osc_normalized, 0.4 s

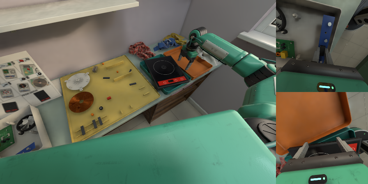R 618 -469 886, 0 0 -100, -100 -7 0, 100. L 192 539 881, -7 -4 -100, -84 -53 8, 17. Base. Camera 121 -14 1359, 54 -11 -83, -20 -98 0

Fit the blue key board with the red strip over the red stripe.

[0.000, 0.000, 0.000, 0.000, 0.000, 0.000, -0.82, -0.007, 0.002, -0.068, 0.000, 0.000, 0.000, 1.00, 0.000, 0.000, 0.000]
